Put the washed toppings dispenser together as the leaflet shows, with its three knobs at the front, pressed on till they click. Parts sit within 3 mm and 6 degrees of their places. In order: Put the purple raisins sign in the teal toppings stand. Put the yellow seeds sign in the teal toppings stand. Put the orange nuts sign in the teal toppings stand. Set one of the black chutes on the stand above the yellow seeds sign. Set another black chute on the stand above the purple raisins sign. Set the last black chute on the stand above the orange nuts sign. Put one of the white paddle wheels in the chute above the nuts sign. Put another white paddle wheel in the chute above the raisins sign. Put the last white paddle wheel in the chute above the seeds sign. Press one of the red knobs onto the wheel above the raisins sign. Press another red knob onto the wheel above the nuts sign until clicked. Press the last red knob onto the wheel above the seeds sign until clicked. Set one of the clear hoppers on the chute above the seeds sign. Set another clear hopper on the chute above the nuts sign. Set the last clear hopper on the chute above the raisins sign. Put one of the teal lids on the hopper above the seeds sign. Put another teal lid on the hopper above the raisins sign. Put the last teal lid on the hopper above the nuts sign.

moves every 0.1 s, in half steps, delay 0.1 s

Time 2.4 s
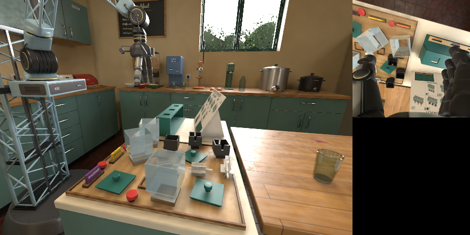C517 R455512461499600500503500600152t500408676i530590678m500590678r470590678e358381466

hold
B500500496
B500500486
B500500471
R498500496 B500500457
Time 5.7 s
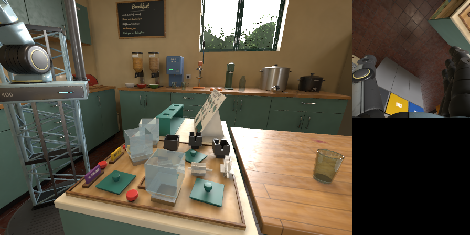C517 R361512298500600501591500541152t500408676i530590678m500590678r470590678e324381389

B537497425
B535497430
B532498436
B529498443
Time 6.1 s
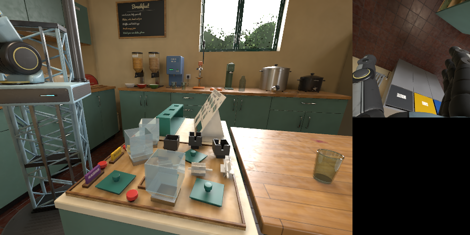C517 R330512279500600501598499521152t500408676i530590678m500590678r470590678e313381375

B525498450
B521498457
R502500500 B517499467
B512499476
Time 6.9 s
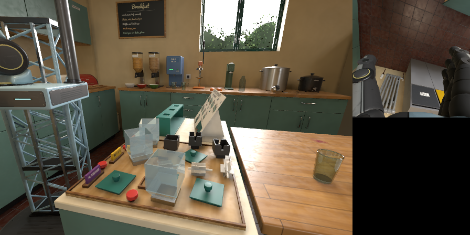C517 R303512268501600501600499504152t500408676i530590678m500590678r470590678e301381364

B500499515
B500499522
R502498500 B500499529
B500499536
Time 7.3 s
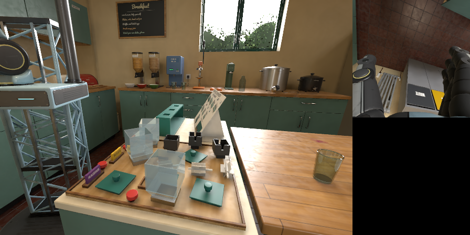C517 R311512267500600501600499509152t500408676i530590678m500590678r470590678e304381363

R502500500 B500499541
R502500500 B500499547
B500499553
R502500500 B500499558
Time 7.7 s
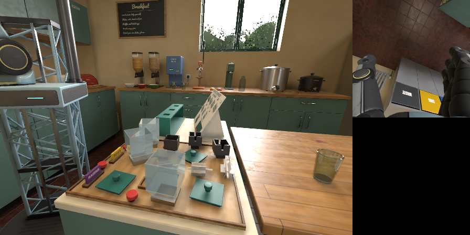C517 R332512266500600501598499521152t500408676i530590678m500590678r470590678e312381362

B500499562
B500499567
B500499571
R502500502 B501499575
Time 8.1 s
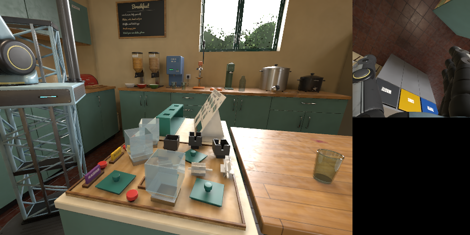C517 R362512271500600501593500538152t500408676i530590678m500590678r470590678e325381361

B501499578
B501499581
B500499583
R500498500 B501499585
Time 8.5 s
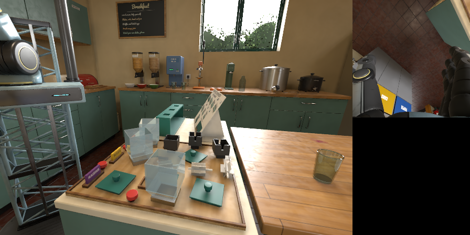C517 R397512283500600501582500557152t500408676i530590678m500590678r470590678e341381363

B501499586
B501499587
B501499588
B501499587
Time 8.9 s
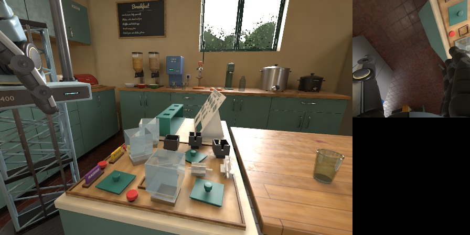C517 R432512306500600501566500575152t500408676i530590678m500590678r470590678e358381369

B501499586
B501499585
B501499583
B501499581
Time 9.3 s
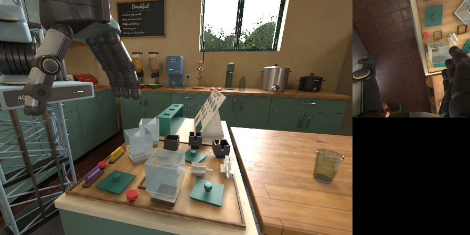C517 R460512335499600501546500589152t500408676i530590678m500590678r470590678e373381380

B501499578
B501498575
B501498571
B501498567
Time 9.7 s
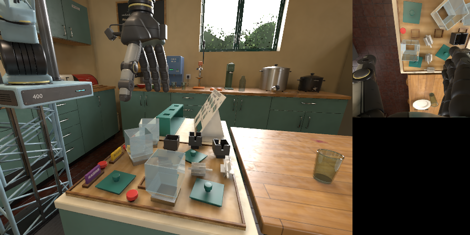C517 R478512367499600500526500597152t500408676i530590678m500590678r470590678e384381392

B502498563
B502498558
R500500498 B501498553
B500498548
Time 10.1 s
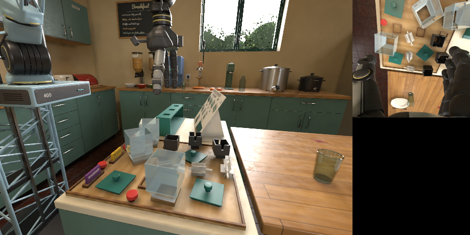C517 R488512395499600500509500600152t500408676i530590678m500590678r470590678e391381403

R498500498 B501498541
B501498534
B501498529
B500498523
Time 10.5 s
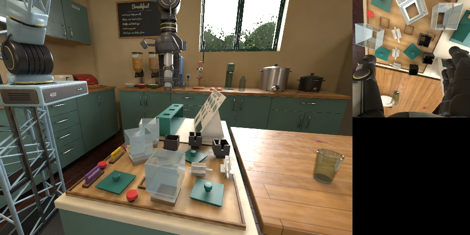C517 R491513413499600500498500600152t500408676i530590678m500590678r470590678e394381411

R498498498 B500498516
B500498509
hold
hold
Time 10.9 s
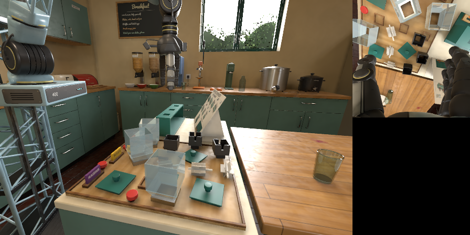C517 R492512420499600500494500600152t500408676i530590678m500590678r470590678e395380415

hold
R500502500 B500500500
R500514500e500514500
R500532500e500532500
R500548500e502546500
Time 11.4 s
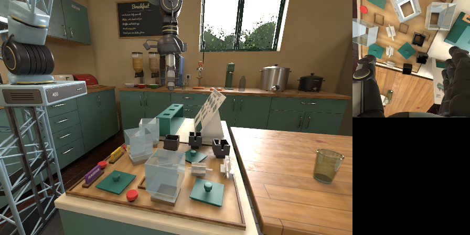C517 R492513420499600500494500600152t500408676i530590678m500590678r470590678e395381415

R500552500e502548500
R500552500e502548498
R498544500e498546500
R500530500e494538502
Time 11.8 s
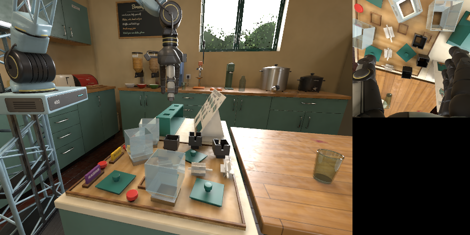C517 R492524420499600500494500600152t500408676i530590678m500590678r470590678e396391415

hold
hold
hold
hold
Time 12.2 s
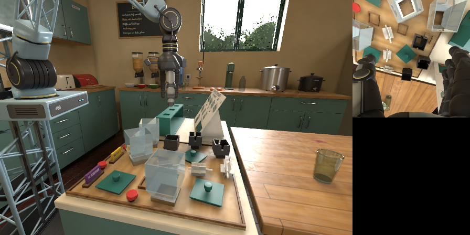C517 R492527420499600500494500600152t500408676i530590678m500590678r470590678e395396415

hold
hold
Ri500504498r500504498
Ri500515493r500515493
Ri500524487r500524487
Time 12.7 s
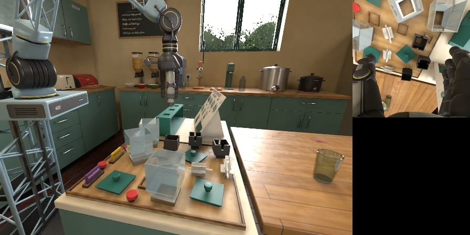C517 R492527420499600500494500600152t500408676i530592677m500590678r470592677e395396415

Ri500527483r500527483
Ri500521485r500521485
hold
hold
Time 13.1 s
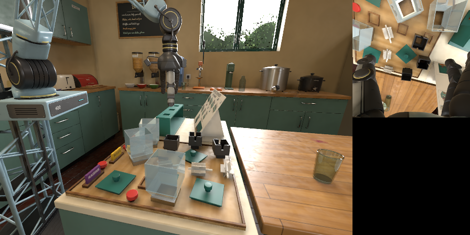C517 R492527420499600500494500600152t500407676i530622659m500590678r470622659e395396415

hold
R477500486500502498500t500501500m500499500
R452504471502506498500t500504500m500496500
R425516453502508496500t500508500m500492500
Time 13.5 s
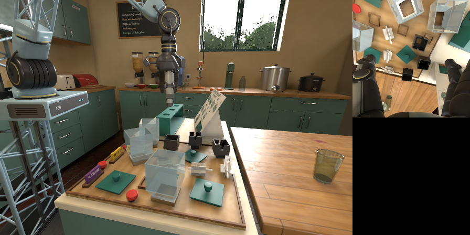C517 R489528418500600500495500600152t500408676i530625657m500589678r470625657e394395415

R416532446502510494500t500510500m500491500
R410544444504510494500t500511500m500490500
R408542443504510494500t500509499m500490499
R410542442504510494500t500507499m500489499
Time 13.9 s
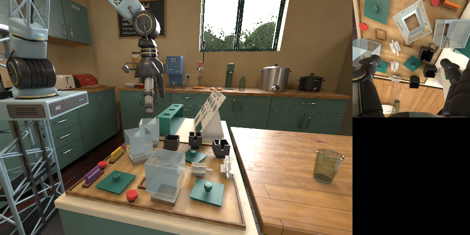C517 R473534408504600503501497600134t500420677i530625657m500577679r470625657e383390414

R408542441502512494500t500506500m500490500
R408542441502512496500t500506500m500490500
R408542443502510496500t500507500m500489500
R410544444502510496500t500508500m500489500
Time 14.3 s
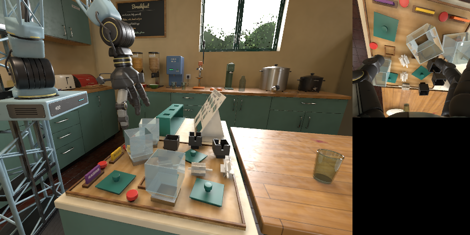C517 R454543396508600505509495599113t500427676i530625657m500564678r470625657e375388411

R408544441502510494500t500508499m500495500
R410546444504510494500t500508499m500495500
R414550446504510494500t500509500
R423560452502510496500t500509500m500497500
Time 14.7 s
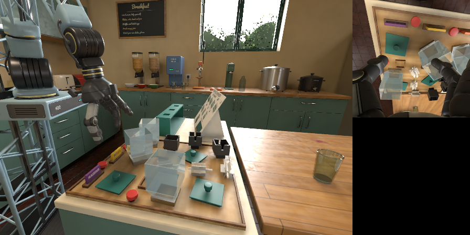C517 R436552385513599507515491598096t500436676i530625657m500556678r470625657e368387406

R435570459500508498500t500504501i500499501m500489500r500499501
R450580470500506498500t500498500i500499500m500499500r500499500
R467584478t500499500
R481580489500502500500t500503500i500501499r500501499
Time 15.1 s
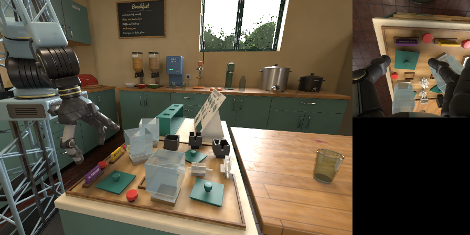C517 R424566377516598507520489597086t500440676i530623659m500550678r470623659e368392392

R492568495i500503497r500503497
R496542500i500503497r500503497
Ri500505496r500505496
hold
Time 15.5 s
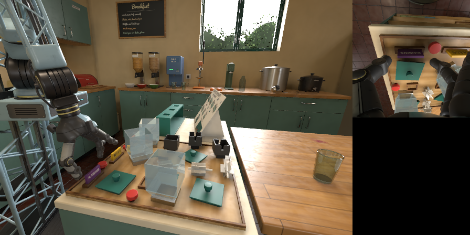C517 R423578376515599508521489597086t500443676i530620661m500553678r470620661e376400380

Ri500505496r500505496
Ri500504496r500504496
R502508500i500502498r500502498
R504520502
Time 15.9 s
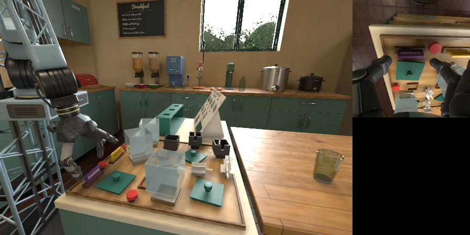C517 R423578376515599507521490597086t500444676i530624657m500553678r470624657e376400380

R506532504
R504534502
R502526502
R500514500
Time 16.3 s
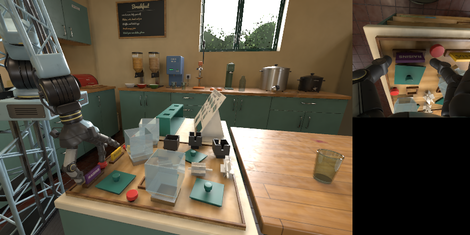C517 R423584376515599507521490597086t500444676i530625657m500553678r470625657e381404377

hold
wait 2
Rt500501500m500498500
Rt500504500m500495500
Rt500508500m500491500
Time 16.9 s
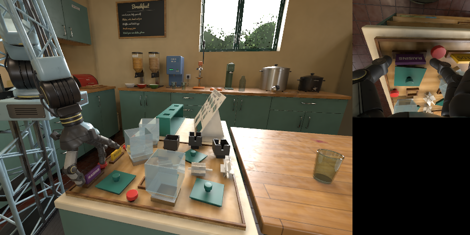C517 R423585376515599507521490597085t500444676i530625657m500552678r470625657e382405375

Rt500511500m500489500
Rt500511500m500488500
Rt500511500m500495500
Rt500501500i500499501r500499501
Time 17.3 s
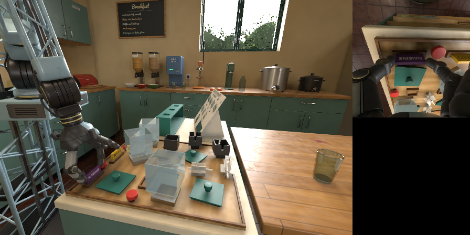C517 R423585376515599507521490597067t500453676i530625657m500543678r470625657e382405375

Rt500505499i500495504m500489498r500495504
Rt500509498i500493506m500481496r500493506
Rt500511498i500493506m500480496r500493506
Rt500513497i500492506m500480496r500492506
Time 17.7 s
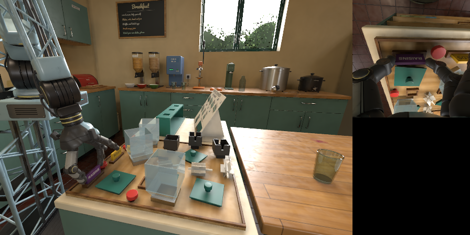C517 R423585376515599507521490597065t500453676i530620661m500542678r470620661e382405375

Rt500513498i500492506r500492506
R500496500i500492506r500492506
R500478500i500492505r500492505
R500458500i500492505r500492505
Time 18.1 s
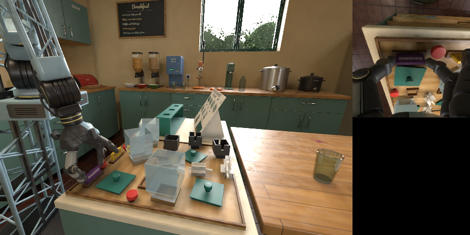C517 R423584376515599507521490597064t500454676i530611668m500542678r470611668e382405375

R500450500i500492505r500492505
R500454500i500492504r500492504
R500472500
hold
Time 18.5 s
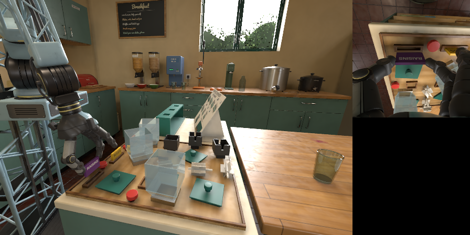C517 R423575376516599507521490597064t500454676i530601674m500542678r470601674e376399382

Ri500495502r500495502
hold
hold
R500472500t500520496i500501499m500470492r500501499
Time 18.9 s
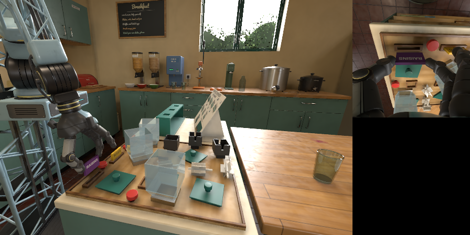C517 R423575376515599507521490597064t500454676i530595676m500542678r470595676e374398383

R502442502t500528493i500502499m500459487r500502499
R505410508t500529493i500501500m500458486r500501500
R513398521500500498500i500499501m500458486r500499501e439448596
R529402540
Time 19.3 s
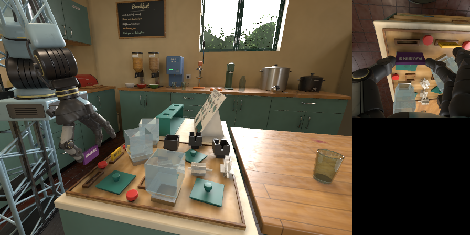C517 R424562378516599507521490597063t500455676i530597675m500541677r470597675e367392391

R542418563502500498500
R554446582502500496500
R562468593
R563486601502500496500
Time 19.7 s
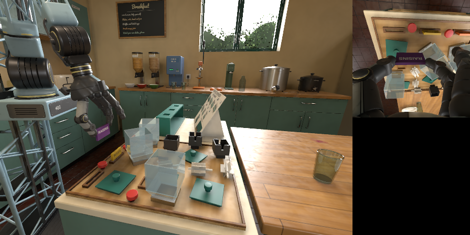C517 R432548390518598507521489597063t500455676i530595676m500541677r470595676e360384410

R563494605502500496500
R553498608502500494500
R546496610502500494500
R538496609502500494500
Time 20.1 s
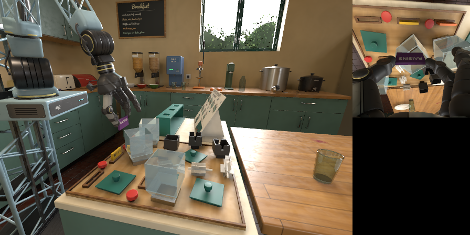C517 R444546411520598507521489597063t500455676i530595676m500541677r470595676e364384417

R532498609
R526498608502500496500e515502521
R520498608502500494500e513502515
R516498609e513502513
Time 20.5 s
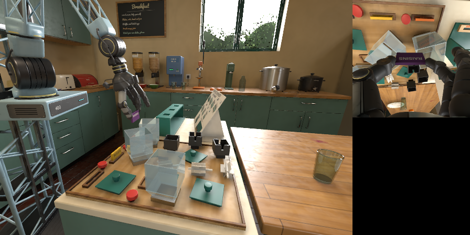C517 R450545433522597507521488597063t500455676i530595676m500541677r470595676e367384423

R516498615504498496500e519504515
R518496620504500496500e523504518
R514496619502500494500e525504522
R510496619502500494500e529506522
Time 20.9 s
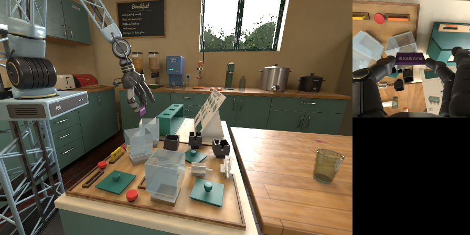C517 R453545456525596508521486597063t500455676i530595676m500541677r470595676e371384427

R510498619e533508522
R510498619502500496500e536510523
R508498619502500494500e540514523
R510496615e545516521
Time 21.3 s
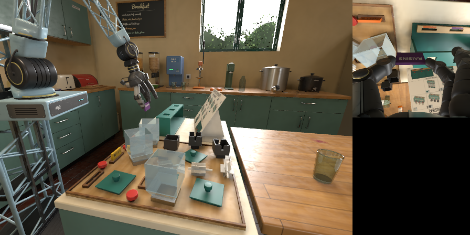C517 R455544480528596508520486597063t500455676i530595676m500541677r470595676e377386432

R512496607502502496500e542516529
R517496605502502496500e541516539
R520496610502500494500e541518547
R524496612
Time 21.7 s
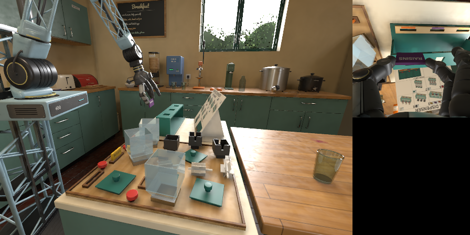C517 R458544502531595509521484596063t500455676i530595676m500541677r470595676e386389438

R526498614502500496500
R528506612502500494500
R528524608
R526550592500500496500
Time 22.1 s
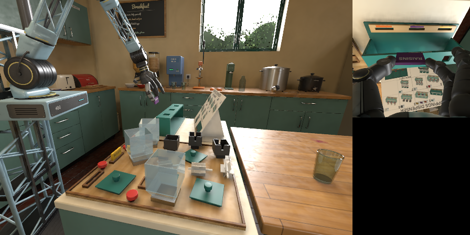C517 R463544524534594509521483596063t500455676i530595676m500541677r470595676e396394449

R520582564502500496500
R510604535e555552574
R501614514e549554572
R500610502e541552569
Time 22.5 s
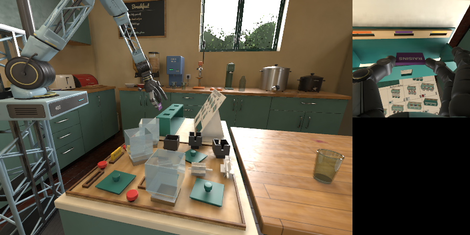C517 R467561536535593510521482596063t500455676i530595676m500541677r470595676e408404464

R498596498e530546562
R496570496
R498536494
hold
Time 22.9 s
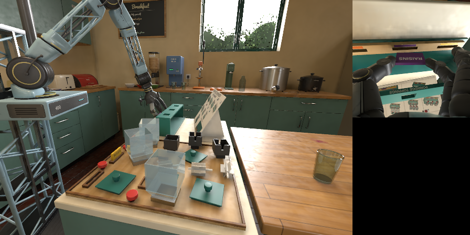C517 R467578537535593510520482596063t500455676i530595676m500541677r470595676e415414476

hold
hold
R500508494
R501512488
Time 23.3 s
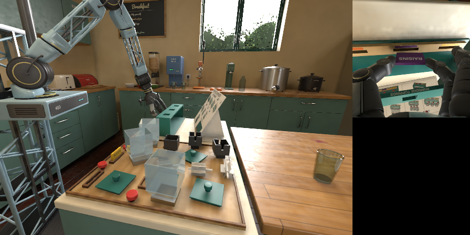C517 R467579536535593510520482596063t500455676i530595676m500541677r470595676e415415477

R497512490
R492508497
R486506501500498500500
R484504499
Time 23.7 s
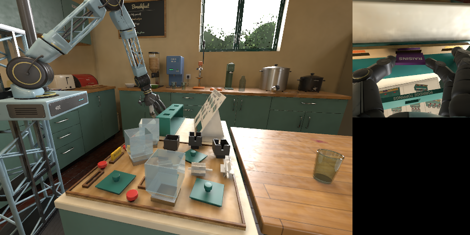C517 R466581535535593510520482596063t500455676i530595676m500541677r470595676e416415478

R486502495498498500500
R490504493
R496506496498500502500
R502508496496500504500
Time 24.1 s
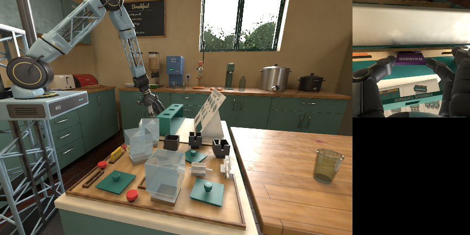C517 R464582535536593510518482597063t500455676i530595676m500542677r470595676e415415479

R508510499492502503500
R510512501490504503500
R512510503490506503500
R514510503490506503500
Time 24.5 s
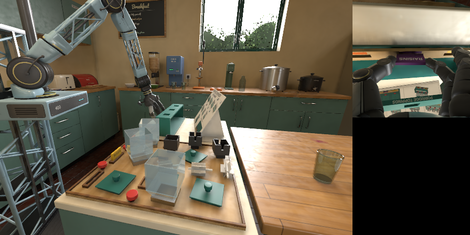C517 R465583535534594505520487597063t500455676i530595676m500542677r470595676e417417480

R514510501
hold
R504500498
hold
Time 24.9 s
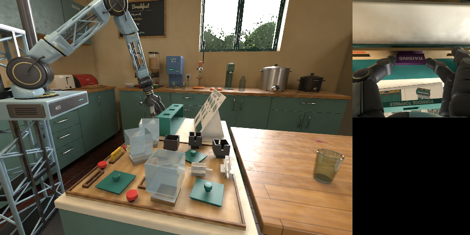C517 R467584535533595501523491597063t500455676i530595676m500541677r470595676e420420480

hold
hold
Rt500521496m500467491
Rt500507499m500488498
Rt500499500m500500501
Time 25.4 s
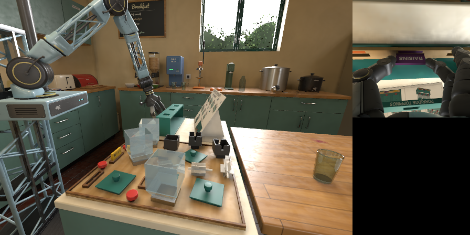C517 R467584535533595501523491597063t500455676i530595676m500542678r470595676e420420480

Rm500501500
Rt500499500
R500500500500502500500m500500499
Rt500497500m500501500
